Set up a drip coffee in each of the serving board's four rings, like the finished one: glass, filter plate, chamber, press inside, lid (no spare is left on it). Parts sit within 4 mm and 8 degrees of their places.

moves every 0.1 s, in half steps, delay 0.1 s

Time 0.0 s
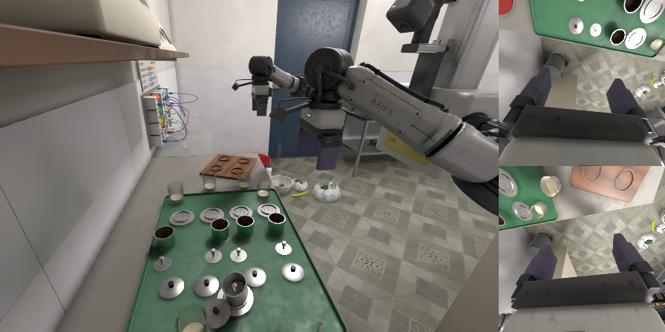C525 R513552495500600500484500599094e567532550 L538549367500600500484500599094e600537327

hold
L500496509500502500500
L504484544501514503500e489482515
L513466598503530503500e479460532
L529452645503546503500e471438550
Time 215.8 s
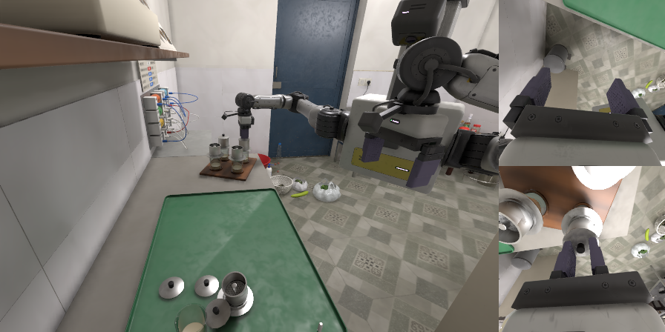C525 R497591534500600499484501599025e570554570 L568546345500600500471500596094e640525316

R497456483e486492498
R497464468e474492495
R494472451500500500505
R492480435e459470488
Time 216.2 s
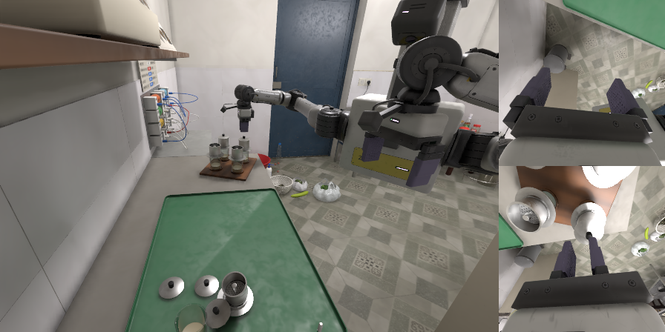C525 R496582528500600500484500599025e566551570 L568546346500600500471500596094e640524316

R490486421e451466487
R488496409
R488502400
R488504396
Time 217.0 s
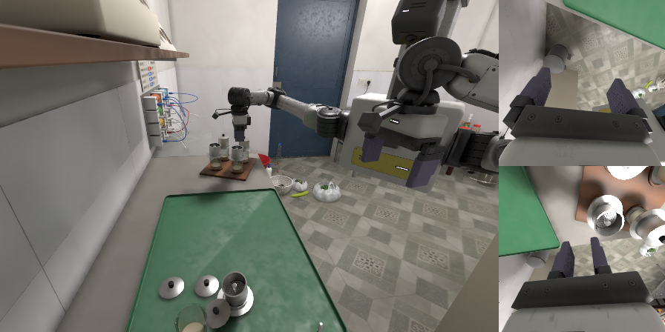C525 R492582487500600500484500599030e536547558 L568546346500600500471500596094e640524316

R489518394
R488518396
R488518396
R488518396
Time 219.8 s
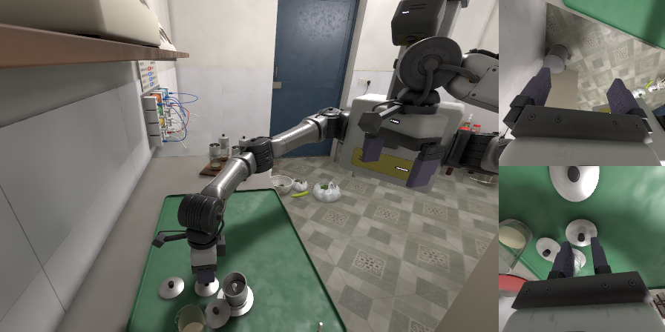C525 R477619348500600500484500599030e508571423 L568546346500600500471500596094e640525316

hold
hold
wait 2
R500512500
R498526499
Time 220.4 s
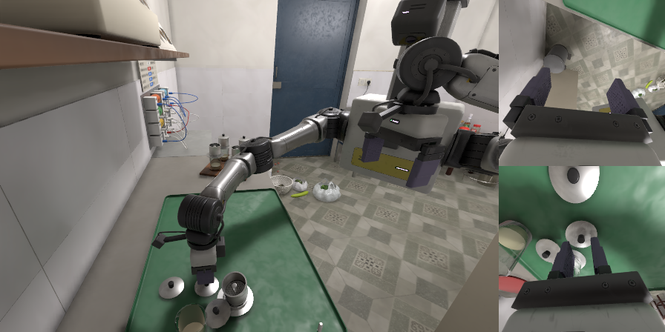C525 R477619348500600500484500599030e508571423 L568546346500600500471500596094e640525316

R498532499
R500528500500500500490
R500520500
R501512498
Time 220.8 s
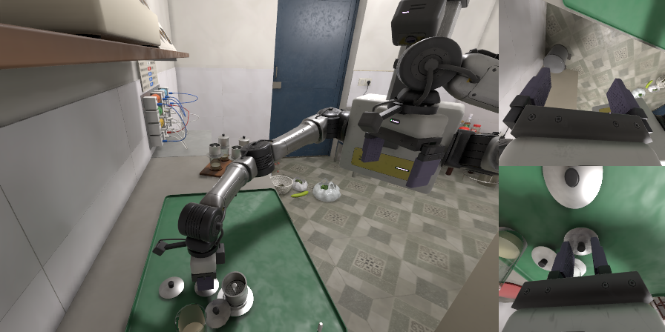C525 R477625348500600500484500599030e509574422 L568546345500600500471500596094e640525316

hold
hold
R497500501500500500487
hold
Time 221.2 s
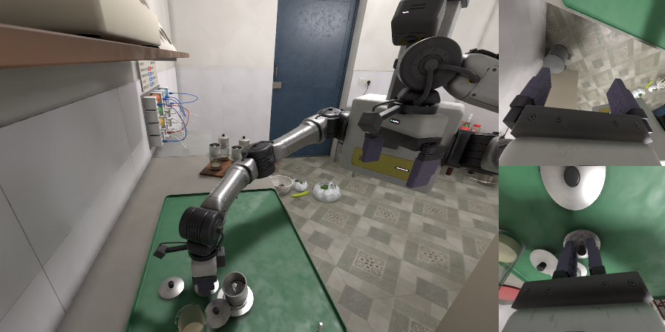C525 R477627347500600500484500599020e510575422 L568546345500600500471500596094e640525316

R500500500
hold
hold
hold
R500476500
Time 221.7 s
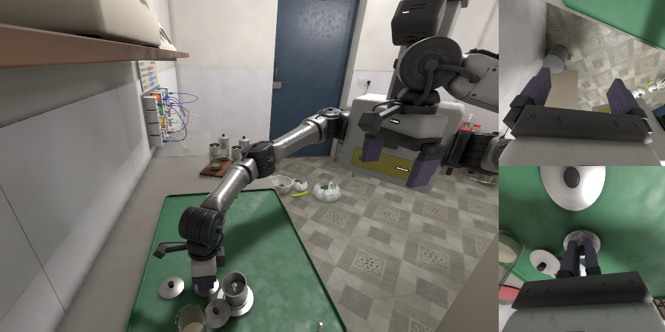C525 R477627348500600500484500599012e510575422 L568546345500600500471500596094e640525316

R499454502
R498444510
R498446523
R499450541
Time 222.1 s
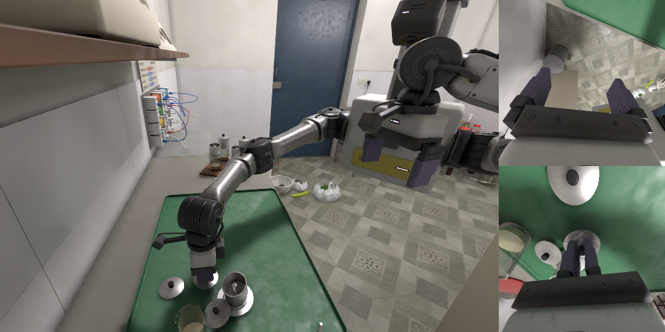C525 R477619348500600500484500599012e508571424 L568546345500600500471500596094e640525316

R499454556
R496456573
R492456586
R490458596
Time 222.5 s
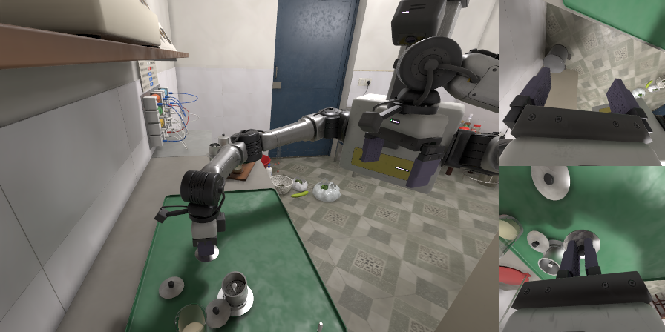C525 R476608360499600499484500599012e499568438 L568546345500600500471500596094e640525316

R489464602
R491470608
R492472610
R492474610
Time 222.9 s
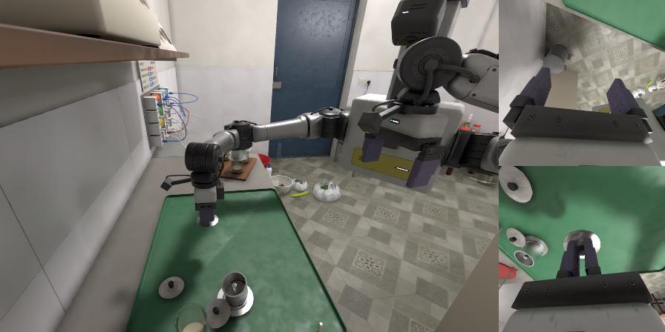C525 R473600382499600499484501599012e492566461 L568546345500600500471500596094e640525316

R490476610
R492478610
R491478612
R491478612
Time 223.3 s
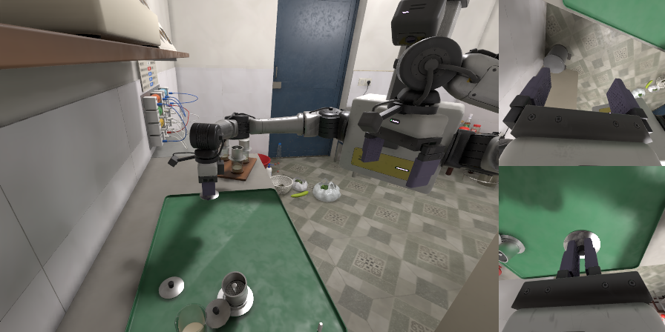C525 R471595406499600499484501599012e490564484 L568546345500600500471500596094e640525316

R492478610
R492478610
R491480612
R490482614
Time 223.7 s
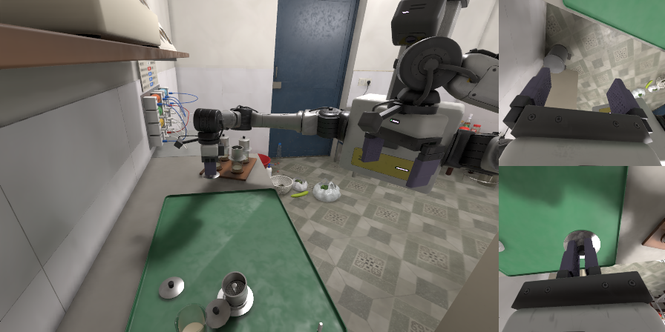C525 R469590430500600499484501599012e494561506 L568546345500600500471500596094e640525316

R490482614
R489484611
R490484610
R493486609
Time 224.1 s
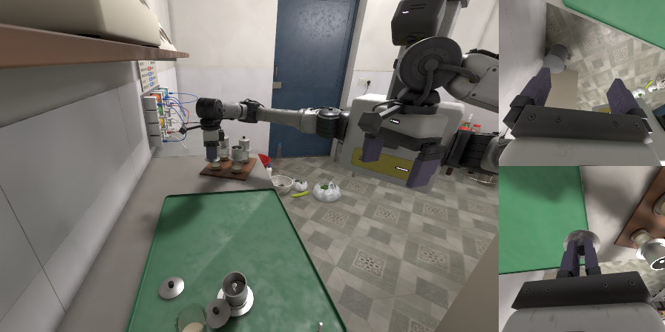C525 R467586455500600499484500599012e503557526 L568546346500600500471500596094e640525316

R494488611
R491488612
R492488610
R492492610
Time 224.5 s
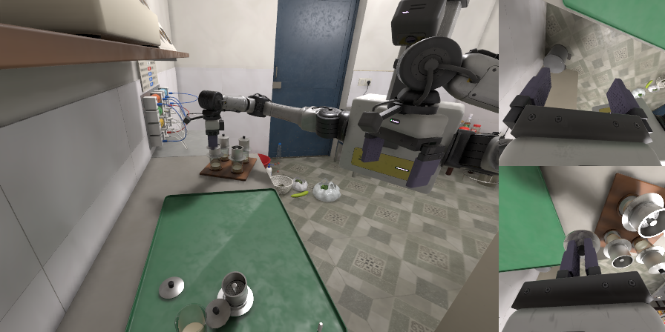C525 R465583479500600499484501599012e515553541 L568546346500600500471500596094e640525316

R493496609
R494502600e545492536
R495506585e536498527
R494514557
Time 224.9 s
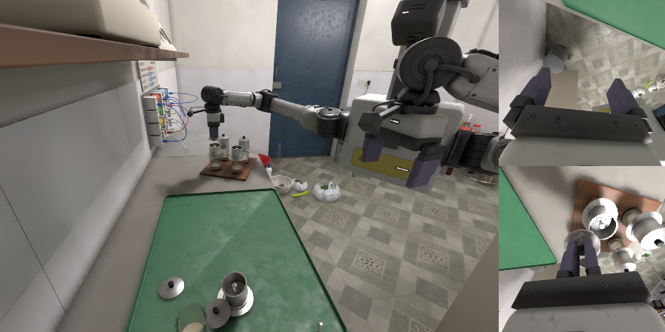C525 R463582503500600500484501599012e526550552 L568546346500600500471500596094e640525316

R496520529
R498518510
R501512503
R500506500
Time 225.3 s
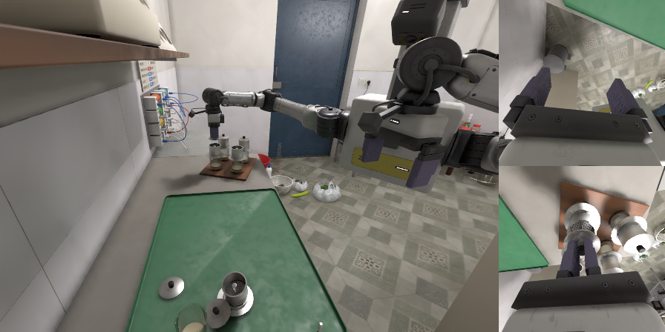C525 R462585511500600500484500599012e530550554 L568546345500600500471500596094e640525316

R500502500
hold
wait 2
R500502500
R500506500
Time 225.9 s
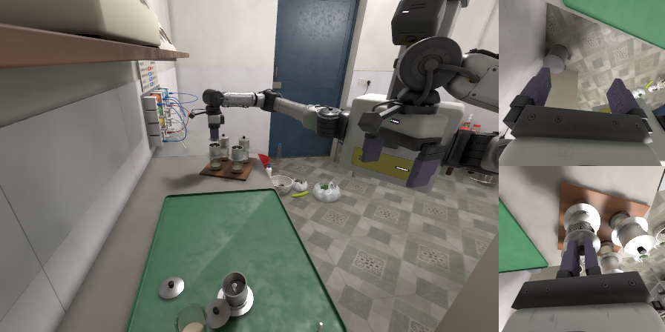C525 R462586511500600500484500599012e530549554 L568546345500600500471500596094e640525316

R500508500
R498510499
R498510499
R500510500
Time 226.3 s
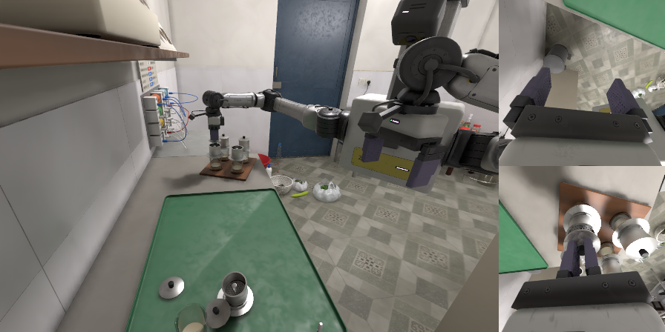C525 R462588511500600500484500599012e530549554 L568546346500600500471500596094e640525316

R500510500
R498510499
R498510499
R498508499
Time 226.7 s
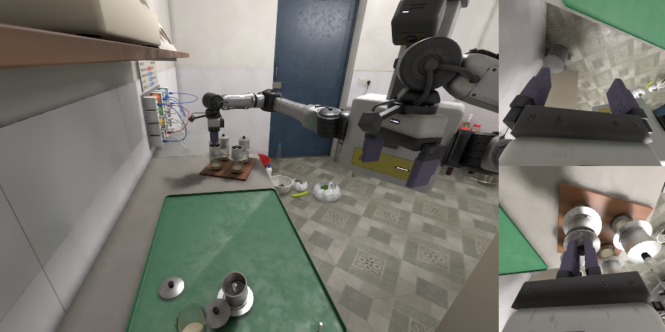C525 R462591511500600500484500599012e530549554 L568546346500600500471500596094e640525316

R500508500
R500510500
R500510500
R498508499
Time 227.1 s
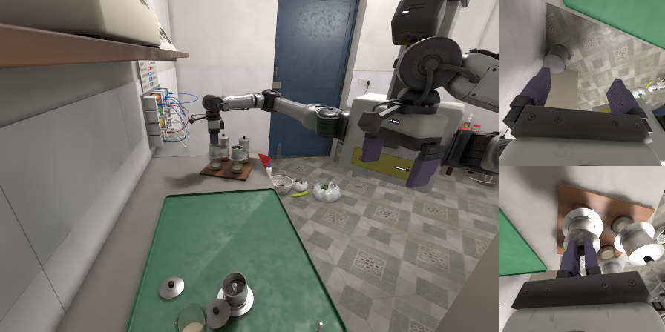C525 R462593511500600500484500599012e530549554 L568546346500600500471500596094e640525316

R500506500
R500504500
hold
hold
R500502500
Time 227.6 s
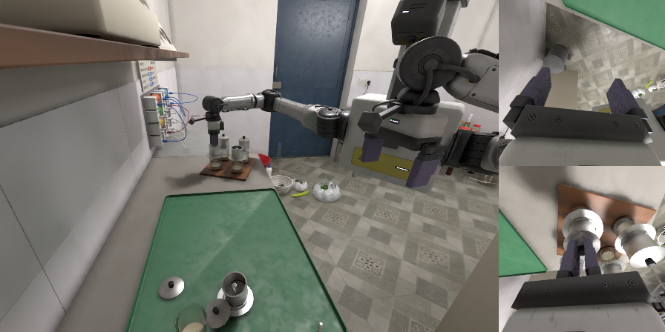C525 R461593511500600500484500599012e530549554 L568546346500600500471500596094e640525316

R500502500500500500514
R500502500500500500513
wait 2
R500500500
hold
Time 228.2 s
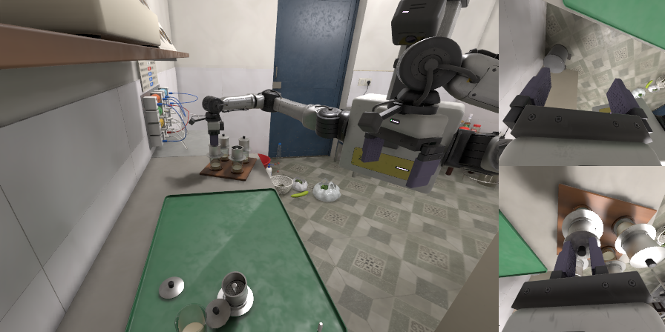C525 R461594511500600500484500599025e530549554 L568546345500600500471500596094e640525316

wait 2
R502478501
R503458499
R499456488
R496466470
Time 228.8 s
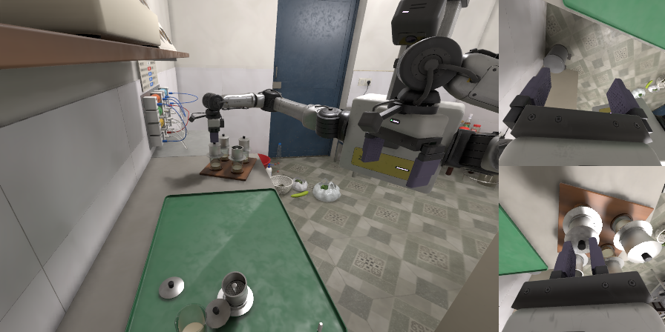C525 R462589511500600500484500599025e530549554 L568546345500600500471500596094e640525316

R497478444
R498490422500500500505
R495500404500502500500
R493508394
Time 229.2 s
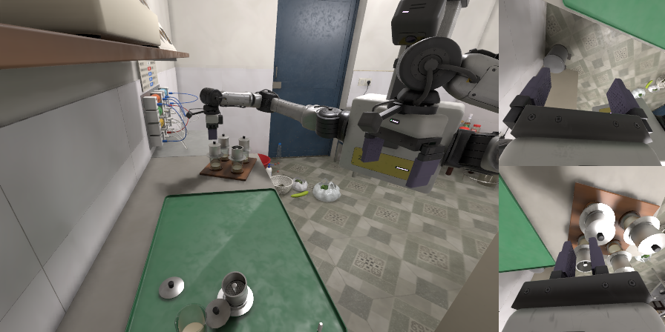C525 R461584500500600500484500599025e524550550 L568546346500600500471500596094e640525316

R495514390501504498500
R495518390
R495518390500504500500
R495518390499506502500
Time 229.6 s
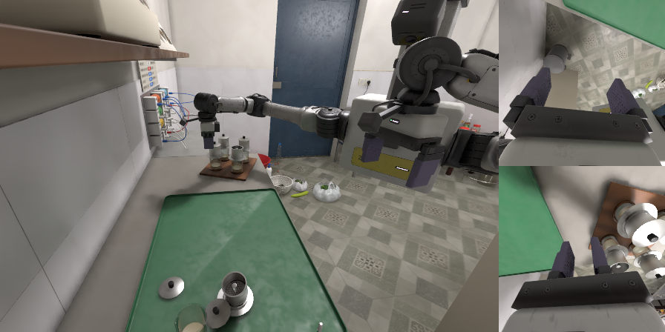C525 R460586476501600500486500599030e511554537 L568546345500600500471500596094e640525316

R495520390499506502500
R493522389500506500500e451518419
R493524389500506500500e454512413
R493524389500506500500e460516409
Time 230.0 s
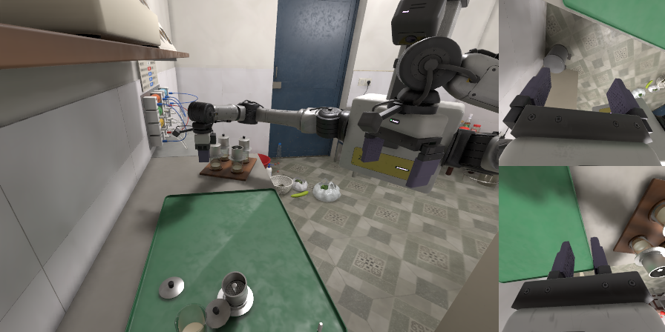C525 R459591452500600500491500600030e500559520 L568546346500600500471500596094e640524316

R492526391500506500500
R492528391497506501500
R494532392497506501500
R496532393500506500500
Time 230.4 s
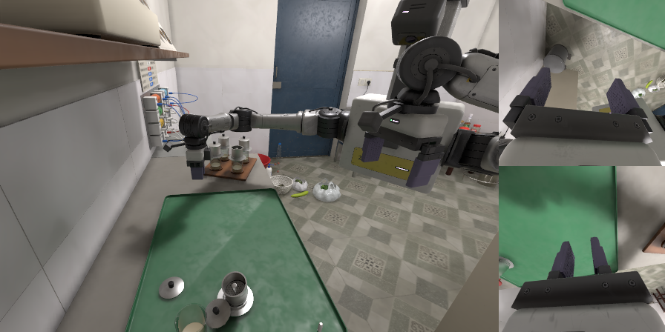C525 R458596428500600500495500600030e493563500 L568546345500600500471500596094e640525316

R494534392500504500500
R492534391499504502500
R491534393
R493534398499502502500
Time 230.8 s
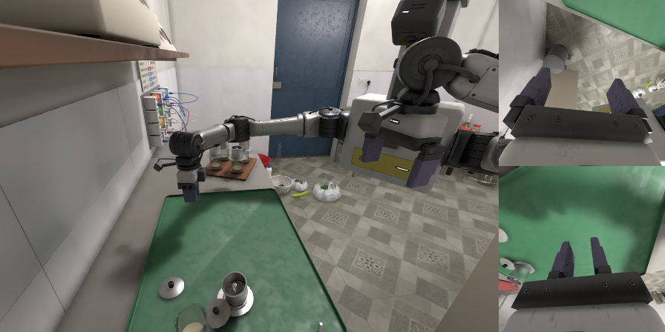C525 R457604404501600500499500600030e490567477 L568546345500600500471500596094e640525316

R495536408
R499538420
R498536442
R497530463
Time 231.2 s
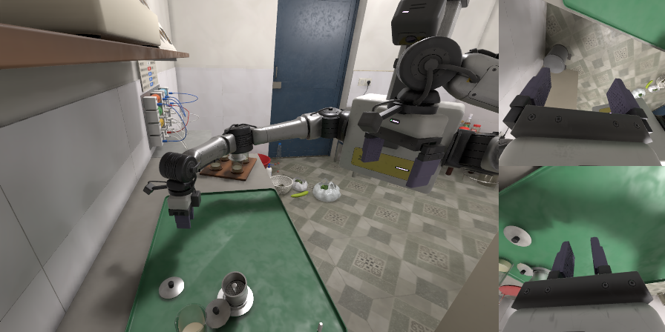C525 R456612383500600500501500600030e493570456 L568546345500600500471500596094e640525316

R497520483500502500500
R498512495
hold
hold
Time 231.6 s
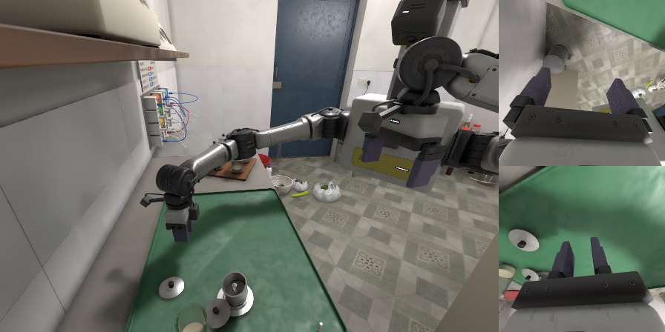C525 R456617378500600500501500600030e495571449 L568546345500600500471500596094e640525316

hold
B503498505
B509493520
B517486537
B523481549
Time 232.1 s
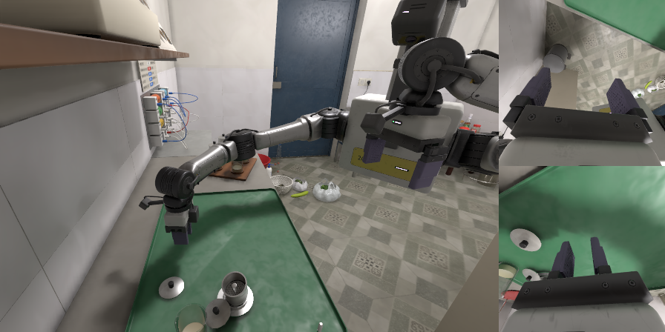C525 R456617374500600500499500600030e493571446 L569546344500600500468500595094e641525316

B523479551
B517482541
B509490523
hold
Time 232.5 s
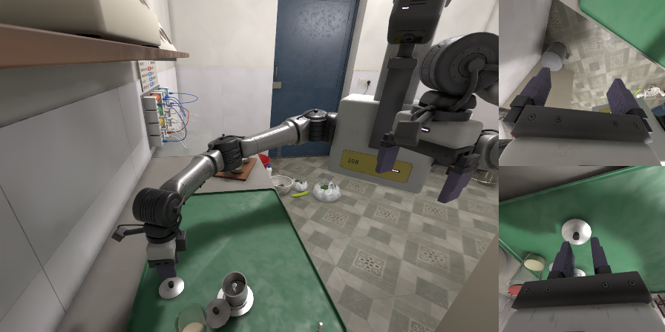C525 R455616347500600500485500599030e482571424 L570546333500600500455500589094e647525317

hold
hold
hold
hold
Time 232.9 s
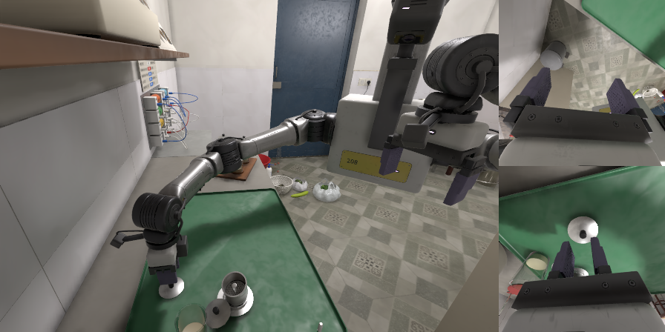C525 R456617345500600500484500599030e482571422 L572546333500600500454500589094e648525317

hold
hold
R499512502
R497524503
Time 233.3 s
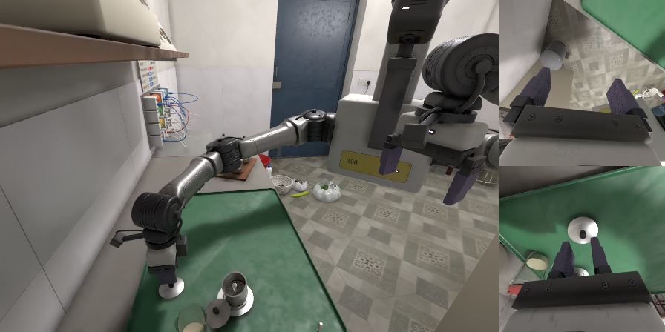C525 R456617345500600500484500599030e482571422 L572546333500600500454500589094e648525317

R495532502
R497532501
R497528501
R499524502500500500490
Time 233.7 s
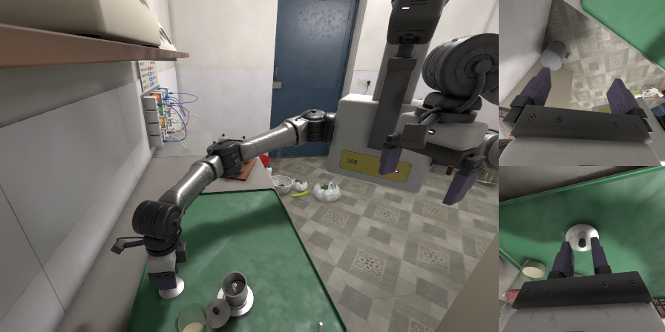C525 R455623346500600500484500599030e482574422 L572546333500600500454500589094e648525317

R500518500
R501510498
hold
R500500500
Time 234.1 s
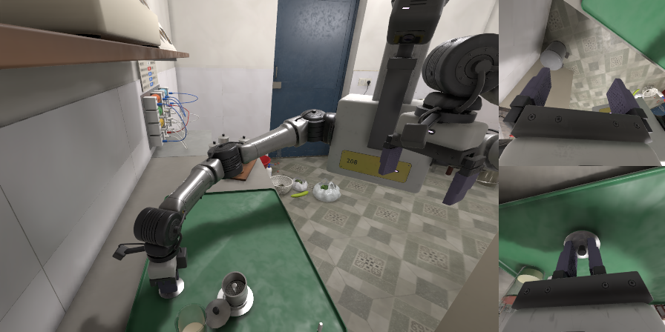C525 R455627346500600500484500599020e483576422 L572546333500600500454500589094e648525317

R499500502500500500487
hold
hold
hold
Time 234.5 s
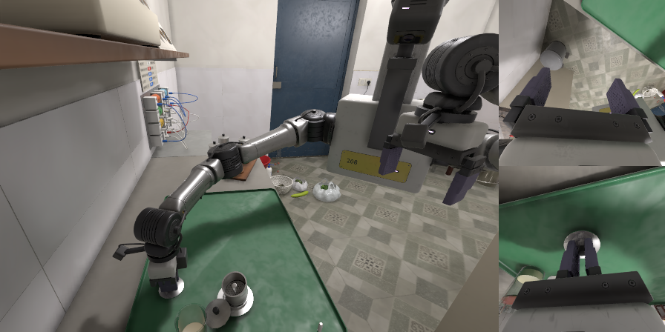C525 R455627346500600500484500599012e483576422 L572546333500600500454500589094e648525317

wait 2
R502480501
R501458503
R500446509
R504448521500500500500
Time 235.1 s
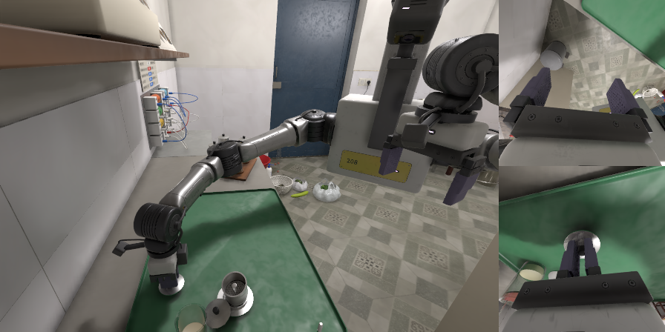C525 R455622346500600500484500599012e482574423 L572546333500600500454500589094e648525317

R507450538
R511452553
R515454568
R519458581
